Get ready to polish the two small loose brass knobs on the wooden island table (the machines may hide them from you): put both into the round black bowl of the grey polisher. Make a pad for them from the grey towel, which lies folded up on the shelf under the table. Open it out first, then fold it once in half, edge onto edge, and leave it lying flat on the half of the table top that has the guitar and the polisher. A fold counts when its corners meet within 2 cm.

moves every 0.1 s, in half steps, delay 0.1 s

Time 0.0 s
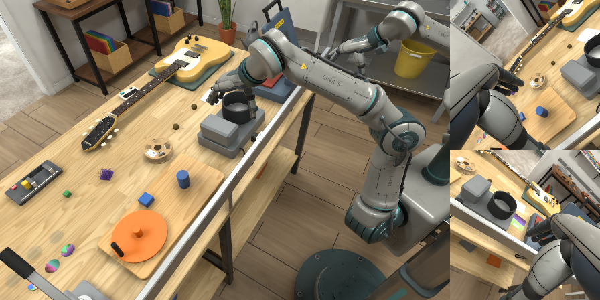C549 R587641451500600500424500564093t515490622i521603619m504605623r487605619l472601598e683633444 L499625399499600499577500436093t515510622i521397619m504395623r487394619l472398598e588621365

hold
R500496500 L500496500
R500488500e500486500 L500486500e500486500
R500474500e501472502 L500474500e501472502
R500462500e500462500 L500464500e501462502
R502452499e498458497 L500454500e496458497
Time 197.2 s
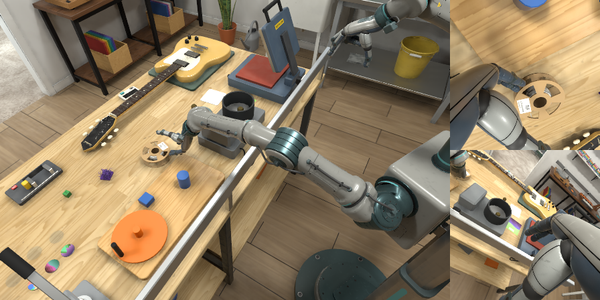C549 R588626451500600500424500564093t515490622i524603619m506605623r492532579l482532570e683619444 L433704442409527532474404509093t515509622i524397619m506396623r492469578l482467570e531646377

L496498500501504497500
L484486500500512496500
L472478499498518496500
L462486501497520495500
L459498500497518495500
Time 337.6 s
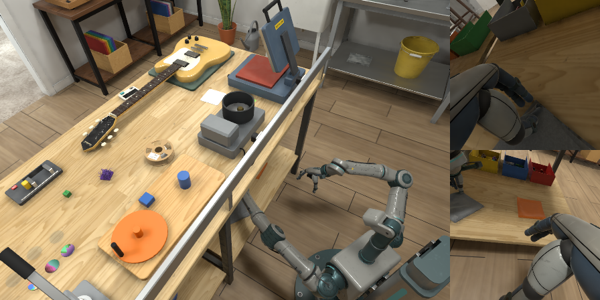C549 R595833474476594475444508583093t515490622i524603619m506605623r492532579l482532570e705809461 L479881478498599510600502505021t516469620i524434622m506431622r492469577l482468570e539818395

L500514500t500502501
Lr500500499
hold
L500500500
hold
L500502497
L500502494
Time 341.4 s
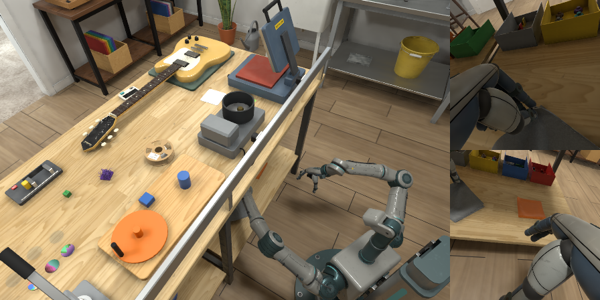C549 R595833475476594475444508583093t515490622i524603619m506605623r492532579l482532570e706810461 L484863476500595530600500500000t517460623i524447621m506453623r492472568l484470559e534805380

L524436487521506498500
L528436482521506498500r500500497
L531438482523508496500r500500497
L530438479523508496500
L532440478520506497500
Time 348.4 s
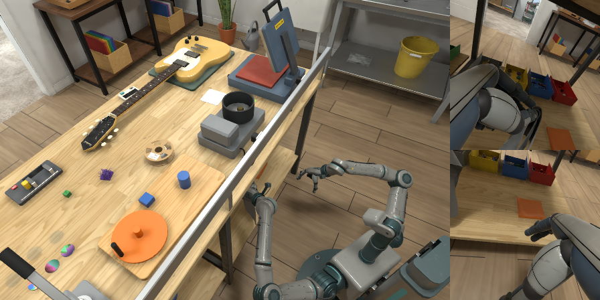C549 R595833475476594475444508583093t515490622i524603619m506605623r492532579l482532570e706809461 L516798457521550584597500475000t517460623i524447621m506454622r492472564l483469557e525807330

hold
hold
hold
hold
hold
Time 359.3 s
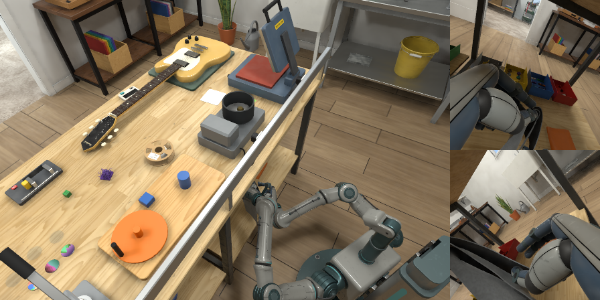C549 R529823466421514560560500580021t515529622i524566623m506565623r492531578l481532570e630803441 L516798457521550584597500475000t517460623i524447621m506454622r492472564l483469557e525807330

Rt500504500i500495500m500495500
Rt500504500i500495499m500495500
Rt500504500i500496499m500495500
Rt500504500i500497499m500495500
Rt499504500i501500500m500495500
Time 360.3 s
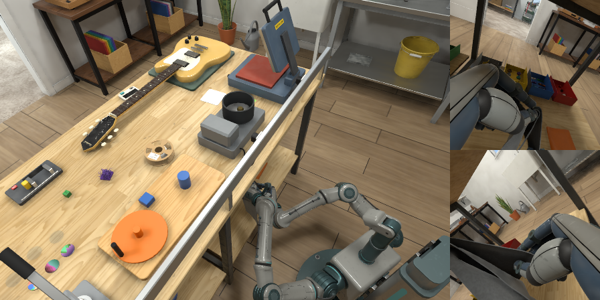C549 R529823466421514560560500580001t515540623i524560622m507552624r492531578l481532570e630803441 L516798457521550584597500475000t517460623i524447621m506454622r492472564l483469557e525807330

Rt500507499
Rt500505498i500501500
Rt501516493i499492499m498489495r500500498l501500499
Rt504530484i498484496m497482490r500499496l502499497
Rt506539473i497479493m497476484r500499496l502499496
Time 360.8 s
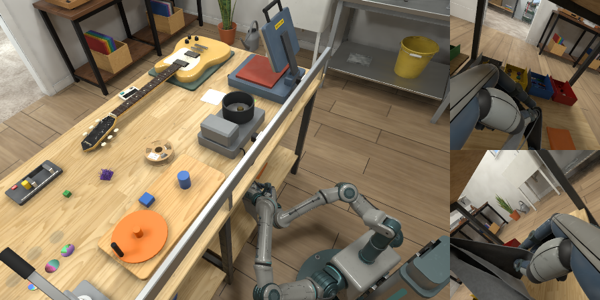C549 R529823466421514560560500580000t516543622i523560622m505551625r492531577l482532570e630803441 L516798457521550584597500475000t517460623i524447621m506454622r492472564l483469557e525807330

Rt505537475r500499496l502499496
Rr500499496l502499496
Rr500499496l501499496
Rt504537475r500499496l501499496
Rm497477485r500499496l501500497
Rr500499496l501500497
Rr500499496
Rr500499496l500501498
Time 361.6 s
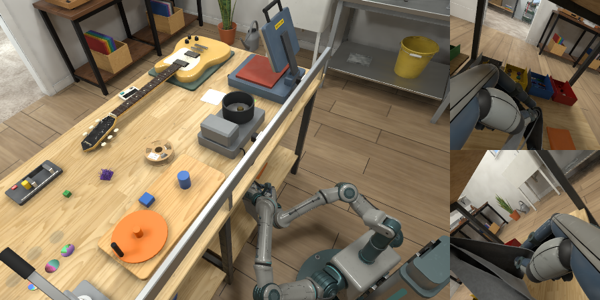C549 R529823466421514560560500580000t517545622i524557622m506550624r492528568l484530559e630803441 L516798457521550584597500475000t517460623i524447621m506454622r492472564l483469557e525807330

Rr500500496
Rl500501499
Rl500501499
Rr499501498
Rr499501498
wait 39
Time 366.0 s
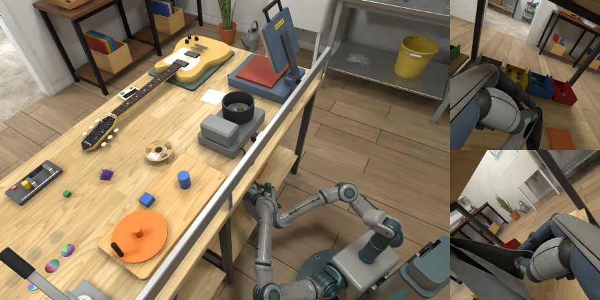C549 R529823466421514560560500580000t517545622i524557622m506550624r492529564l483531556e630803441 L516798457521550584597500475000t517460623i524447621m506454622r492472564l483469557e525807330

hold
hold
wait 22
R504496504500496497500 L497502500501500499500
R509488511501488493500 L496504499504500498500
R515480517504482487500 L494506500506500500500
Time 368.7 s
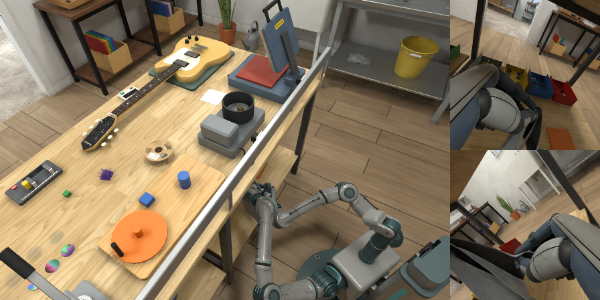C549 R529823466420514559559499581000t517545622i524557622m506550624r492529564l483531556e631802441 L516798457522550584597500475000t517460623i524447621m506454622r492472564l483469557e525808330

R518474519505478483500 L493510502507502498500
R520470522505474480500 L494514503507502498500
R519470523505472480500 L497516503507502498500
R518470522505472480500 L497516503508502497500
R516472521505472480500 L496516504508502497500
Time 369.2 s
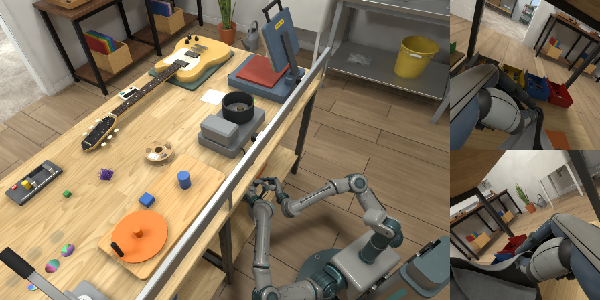C549 R534816471413526542540487591000t517545622i524557622m506550624r492529564l483531556e646800452 L514801458523544587597500474000t517460623i524447621m506454622r492472564l483469557e524812328

R515470519505470480500 L497518506508502497500
R513468521505470480500 L499520507508502497500
R510468518506472479500 L500520508507502498500
R508468515506472479500 L503520508507502498500
R505468515506470481500 L506522508508502497500
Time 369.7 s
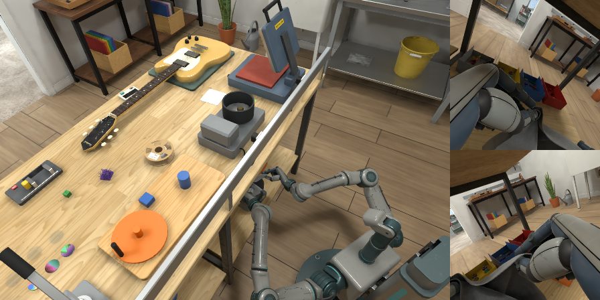C549 R537809476411542520511477597000t517545622i524557622m506550624r492529564l483531556e661801460 L514805460526537589596500472000t517460623i524447621m506454622r492472564l483469557e523816327

R502470516505470480500 L507524510508502497500
R502468513505472480500 L510522512508502497500
R497466509506472481500 L509520514508502497500
R496470510505472480500 L512518514507502498500
R493470507505472480500 L515516514507502498500
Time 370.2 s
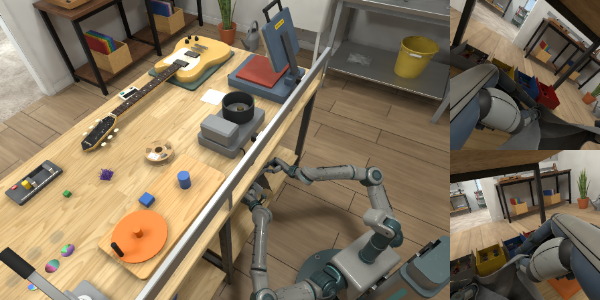C549 R538801478418558499480473594000t518545622i524557622m506550624r492529564l483531556e666801461 L516811463529529591595500470000t517460623i524447621m506454622r492472564l483469557e522818327

R492468506505472480500 L516512515508502497500
R487468505506472481500 L516512518508502497500
R487472505506472481500 L516508518507502498500
R489474503506474481500 L519506518507502498500
R490476502505478486500 L517502514507500498500
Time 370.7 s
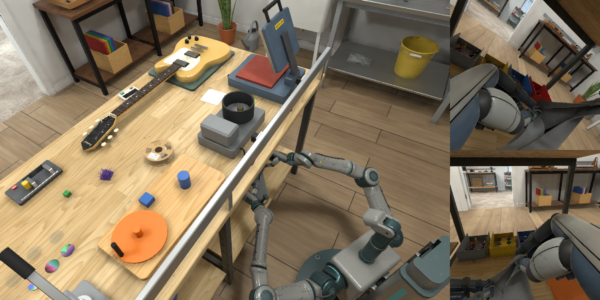C549 R535793480435574481449476583000t518545622i524557622m506549624r492529564l483531556e657800458 L521814468531521593595500468000t517460623i524447621m506454622r492472564l483469557e521818331

R490478502504480487500m497478486 L516500512506500497500
R493484502503486491500 L512500511
R496490499503492494500 L507500507503502500500
R499494501503496497500 L503500503
R499496499 L500502500500500500500
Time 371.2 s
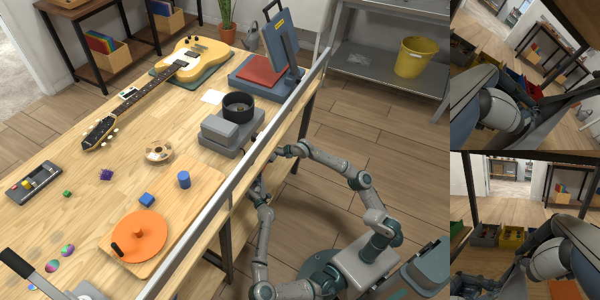C549 R534789480445580475437479574000t518545622i524557622m506549624r492529564l483531556e650799454 L525814471532517593595500467000t518460623i524447621m506454622r492472564l483469557e521818333

hold
hold
R501498501
hold
hold
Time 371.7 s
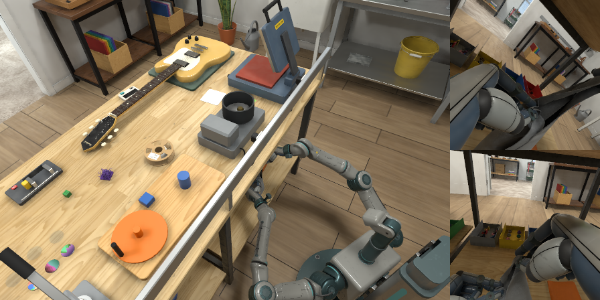C549 R533789480446580476436479574000t518545622i524557622m506549624r492529564l483531556e649799453 L525814471532517593594500467000t518460623i524447621m506454622r492472564l483469557e521818333

hold
hold
Lt504460474i494519491m497517488
Lt502473485i497509496m499506494r499499502l501500503
Lt499499496i500492501m501486500r499499505l500500505
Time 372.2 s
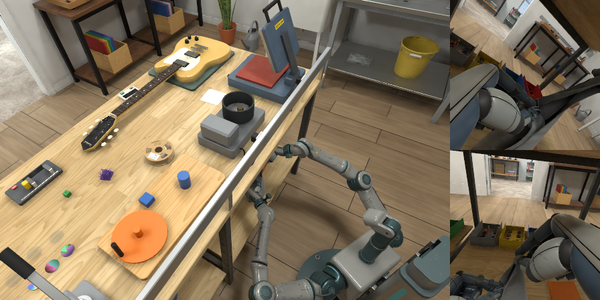C549 R534789480446580476436479574000t518545622i524557622m506549624r492529564l483531556e649799453 L525814471532517593594500467000t518460623i524447621m506454622r492472564l483469557e521818334

Lt497517499i499482502m501473502r499498511l499499512
Lt495521500i499482502m500480501l499499508
Lm499484500r500498506
Lt499507500i500496500m499495499r500499503l500499502
Ll500499504
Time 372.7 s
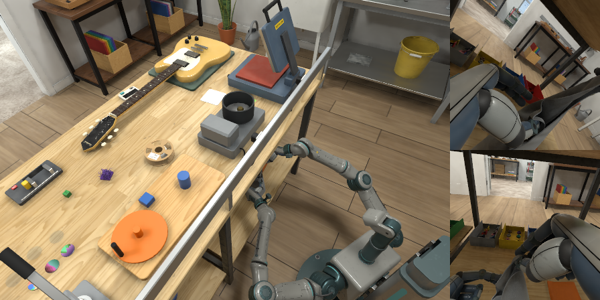C549 R534788480445580476436479574000t518545622i524557622m506549624r492529564l483531556e649799453 L525814471532517593595500467033t515476622i524428623m507429623r491469576l482468567e521818333

hold
hold
hold
Ll500500501
hold
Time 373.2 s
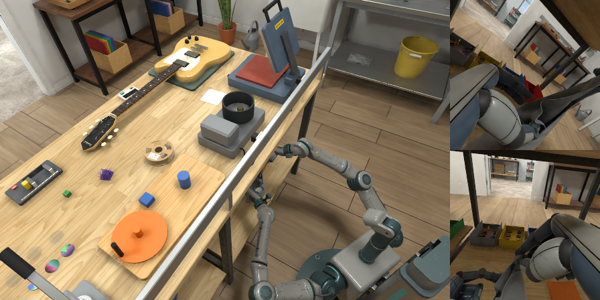C549 R534789480446580476436479574000t518545622i524557622m506549624r492529564l483531556e649799453 L525814471532517593595500467036t515478621i524427623m506427623r491469578l482467570e521818333

hold
hold
L492496476
L484494455
L481504450499502501500
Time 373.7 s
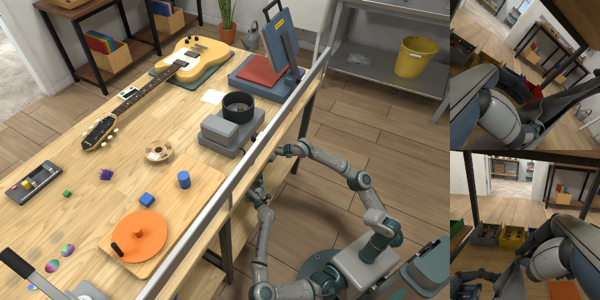C549 R534789480446580476436479574000t518545622i524557622m506549624r492529564l483531556e649799453 L524814469532517593595500467036t515478621i524427623m506427623r491469578l482468570e521819331

L484522452496504502500t500501500i500499500m500499500
L486542457496508502500
L486560459493510502500t500502500i500498500m500498500
L485570461492510503500
L488564464492508503500
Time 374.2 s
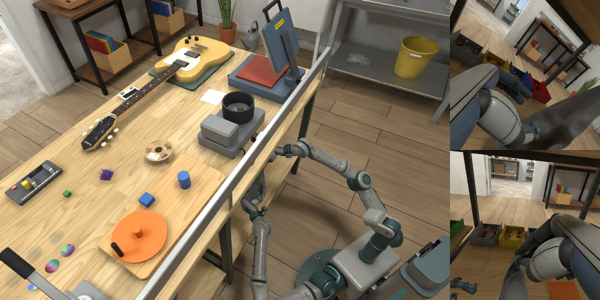C549 R534789480446580476436479574000t518545622i524557622m506549624r492529564l483531556e649799453 L519822456536521591593500463038t514479621i524426623m507426623r491469578l482468570e522831318

L492542476494506503500
hold
hold
hold
hold
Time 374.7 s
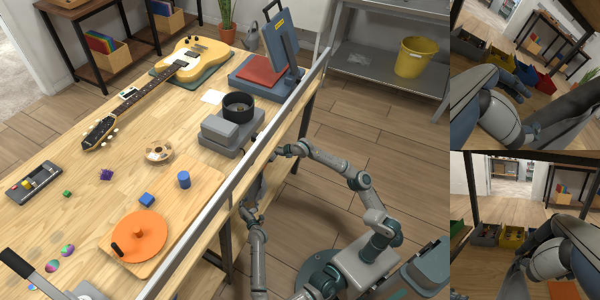C549 R534789480446580476436479574000t518545622i524557622m506549624r492529564l483531556e649799453 L518831451539526588591501459040t514480621i524425623m507425623r491469578l482468570e525838313

hold
hold
hold
hold
hold
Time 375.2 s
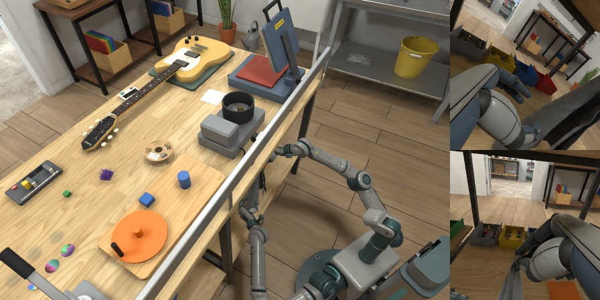C549 R534789480446580476436479574000t518545622i524557622m506549624r492529564l483531556e649799453 L518831451539526588591501459040t514480621i524425623m507425623r491469578l482468570e525838313

hold
hold
hold
hold
hold
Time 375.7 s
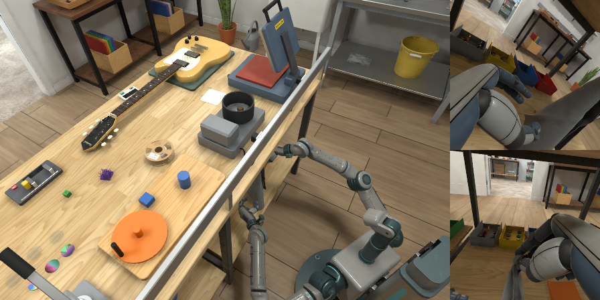C549 R534789480446580476436479574000t518545622i524557622m506549624r492529564l483531556e649799453 L518831451539526588591501459040t514480621i524425623m507425623r491469578l482468570e524838313

hold
hold
hold
hold
hold
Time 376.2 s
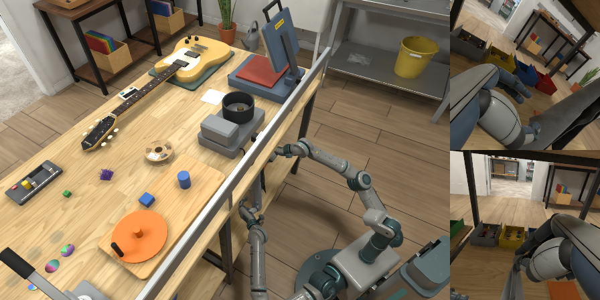C549 R534789480446580476436479574000t518545622i524557622m506549624r492529564l483531556e649799453 L518831451539526588591501459040t514480621i524425623m507425623r491469578l482468570e524838313

hold
hold
hold
hold
hold
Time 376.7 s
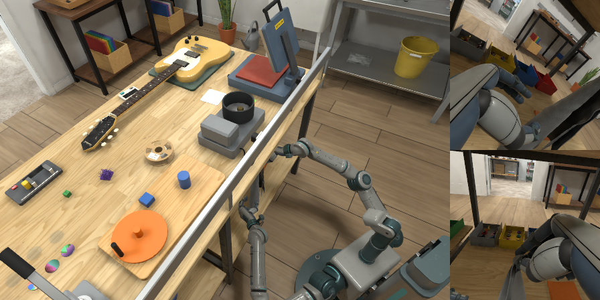C549 R534789480446580476436479574000t518545622i524557622m506549624r492529564l483531556e649799453 L518831451539526588591500459040t514480621i524425623m507425623r491469578l482468570e524838313

hold
hold
hold
hold
hold
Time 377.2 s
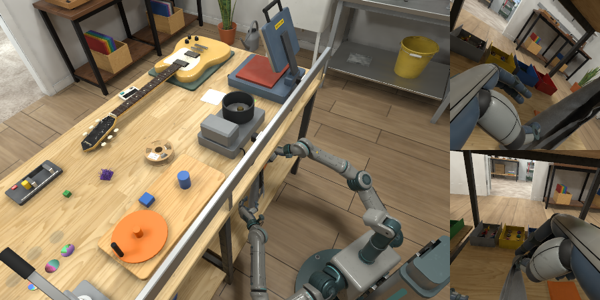C549 R534789480446580476436479574000t518545622i524557622m506549624r492529564l483531556e649799453 L518831451539526588591500459040t514480621i524425623m507425623r491469578l482468570e524838313

hold
hold
hold
hold
hold
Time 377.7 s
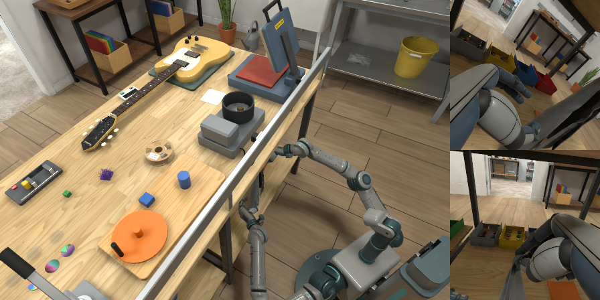C549 R534789480446580476436479574000t518545622i524557622m506549624r492529564l483531556e649799453 L518831451539526588591500459040t514480621i524425623m507425623r491469578l482468570e524838313

hold
hold
hold
hold
hold
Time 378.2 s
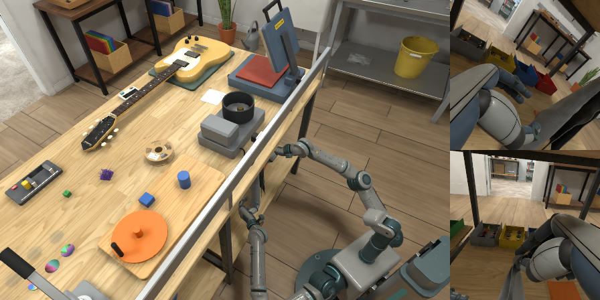C549 R534789480446580476436479574000t518545622i524557622m506549624r492529564l483531556e649799453 L518831451539526588591500459040t514480621i524425623m507425623r491469578l482468570e524838313

hold
hold
hold
hold
hold
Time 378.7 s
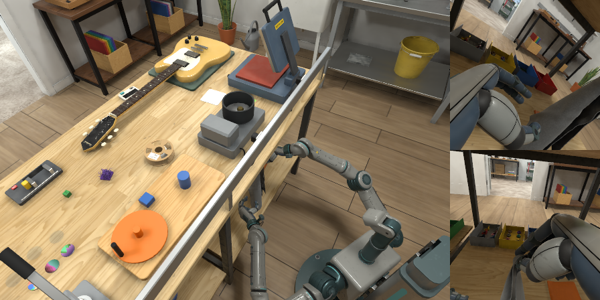C549 R534789480446580476436479574000t518545622i524557622m506549624r492529564l483531556e649799453 L518831451539526588591500459040t514480621i524425623m507425623r491469578l482468570e524838313

hold
hold
hold
hold
hold
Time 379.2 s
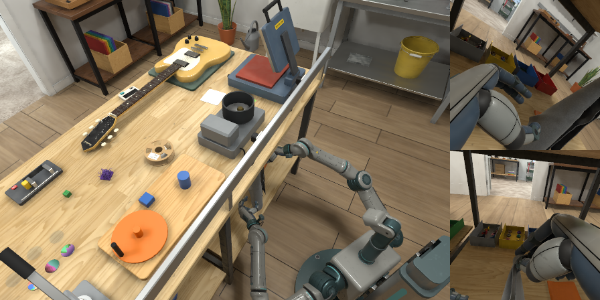C549 R534789480446580476436479574000t518545622i524557622m506549624r492529564l483531556e649799453 L518831451539526588591500459040t514480621i524425623m507425623r491469578l482468570e524838313

hold
hold
hold
hold
hold
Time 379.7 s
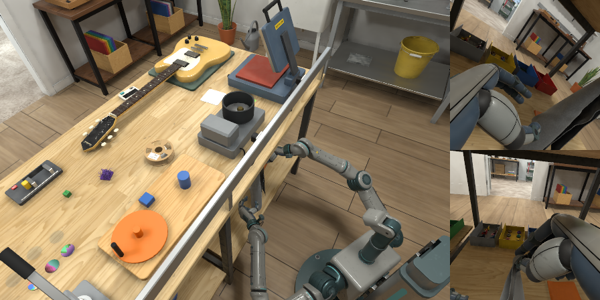C549 R534789480446580476436479574000t518545622i524557622m506549624r492529564l483531556e649799453 L518831451539526588591500459040t514480621i524425623m507425623r491469578l482468570e524838313

hold
hold
hold
hold
hold
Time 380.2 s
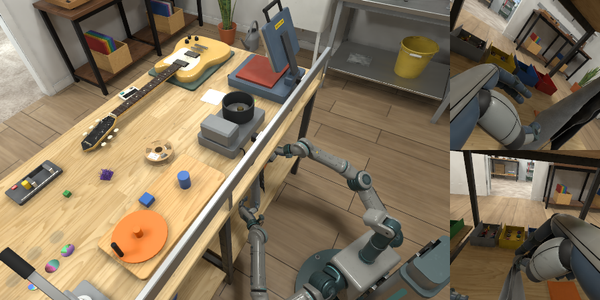C549 R534789480446580476436479574000t518545622i524557622m506549624r492529564l483531556e649799453 L518831451539526588591500459040t514480621i524425623m507425623r491469578l482468570e524838313

hold
hold
hold
hold
hold
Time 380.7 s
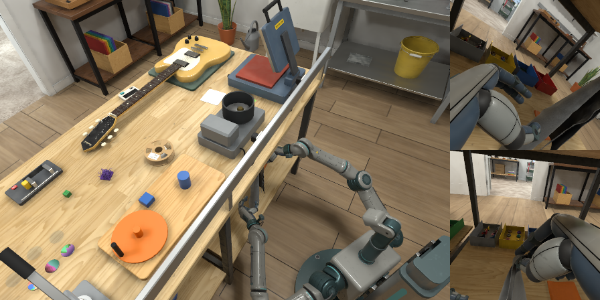C549 R534789480446580476436479574000t518545622i524557622m506549624r492529564l483531556e649799453 L518831451539526588591500459040t514480621i524425623m507425623r491469578l482468570e524838313

hold
hold
hold
hold
hold
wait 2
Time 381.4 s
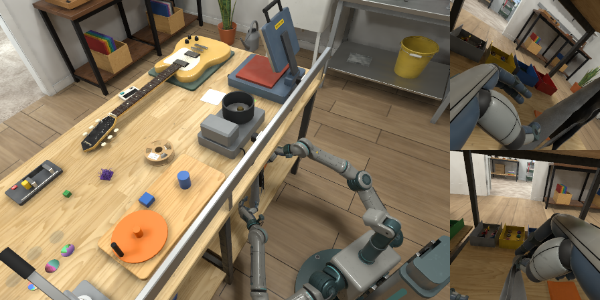C549 R534789480446580476436479574000t518545622i524557622m506549624r492529564l483531556e649799453 L518831451539526588591500459040t514480621i524425623m507425623r491469578l482468570e524838313

hold
hold
hold
hold
hold
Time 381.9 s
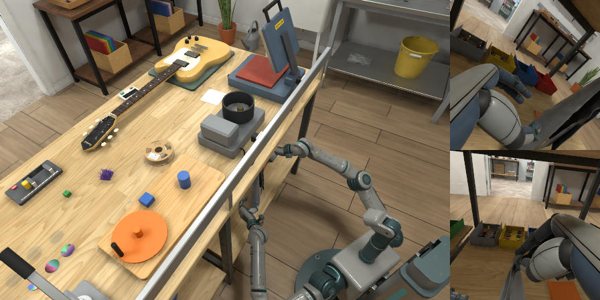C549 R534789480446580476436479574000t518545622i524557622m506549624r492529564l483531556e649799453 L518831451539526588591500459040t514480621i524425623m507425623r491469578l482468570e524838313

hold
hold
hold
hold
hold
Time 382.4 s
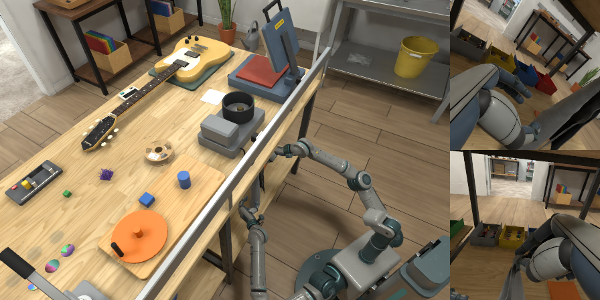C549 R534789480446580476436479574000t518545622i524557622m506549624r492529564l483531556e649799453 L518831451539526588591500459040t514480621i524425623m507425623r491469578l482468570e524838313

hold
hold
hold
hold
hold
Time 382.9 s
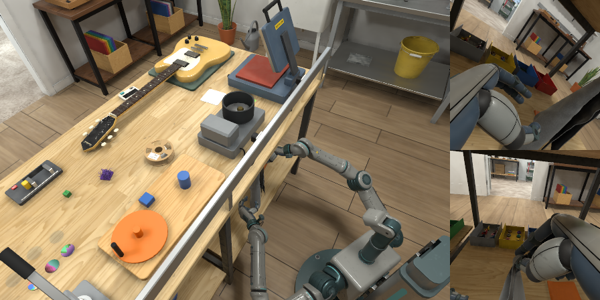C549 R534789480446580476436479574000t518545622i524557622m506549624r492529564l483531556e649799453 L518831451539526588591500459040t514480621i524425623m507425623r491469578l482468570e524838313

hold
hold
hold
hold
hold
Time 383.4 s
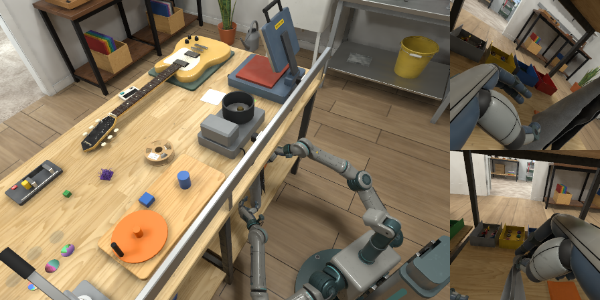C549 R534789480446580476436479574000t518545622i524557622m506549624r492529564l483531556e649799453 L518831451539526588591500459040t514480621i524425623m507425623r491469578l482468570e524838313

hold
hold
L520518499493486499500t501499500
L540532499489472500500t501492499i499503500m500503500r500500498l501500499
L547532497489468503500t500497500i500504500m500504500r500500499l500500501
L545532499489468500500t501491498i499505499m500505499r500501498l501500499
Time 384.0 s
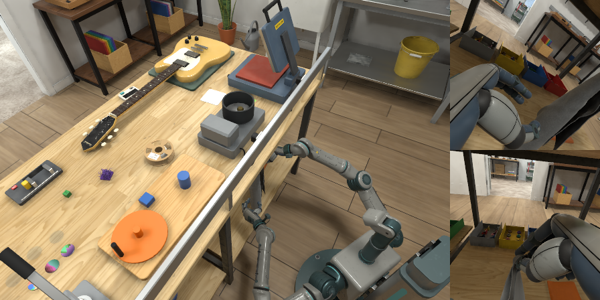C549 R534789480446580476436479574000t518545622i524557622m506549624r492529564l483531556e649799453 L522836450528530591596499471034t515476621i524427623m506426623r491469578l482468570e524837314

L545534504489468500500t500499501i500503500m500503500r499500500l500500501
L544534509487468502500t501493499i500503500m500504499r500501498l501500499
L544534517487466502500t499501502i501501501m500502501r500500501l500500501
L542532523487466502500t500497500i500501500m500502500r500500499
L542532528487466502500t501485495i499507498m499508498r500500497l501500498e514410634
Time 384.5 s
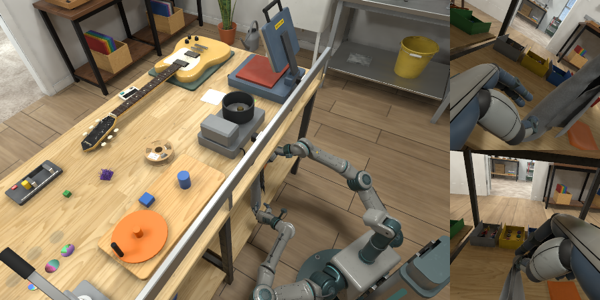C549 R534789480446580476436479574000t518545622i524557622m506549624r492529564l483531556e649799453 L534845453499540592600498501025t515471622i524431623m506432622r491469578l482468570e521820330

L540530527489470503500t500496499i500504500m500502500r500500499l501500501
L527520518493482502500t501488496i499508499m500506498r500501497l501500499
L510506507497492500500t499504502i500496501m500499501r500500501l500499502
Lt499509503i500497501m500498502
L500500500i501496501m500496502
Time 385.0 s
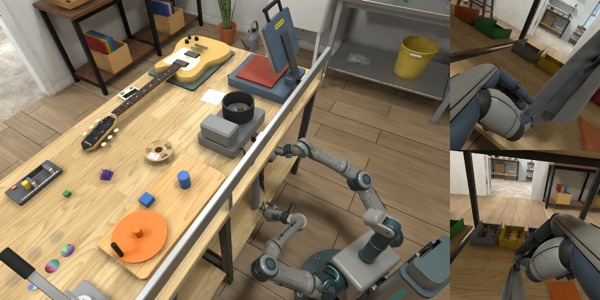C549 R534789480446580476436479574000t518545622i524557622m506549624r492529564l483531556e650798453 L540850457483545588598500519014t515465620i523434623m506436622r491469577l482468570e525805355

hold
hold
L488496510504508501500t500498500i500504500m500503500
L475492521509512503500t501490497i499508498m500505498r500500499l501500500
L477492522507510501500t500494500i500505499m500505500r500499500l501500501
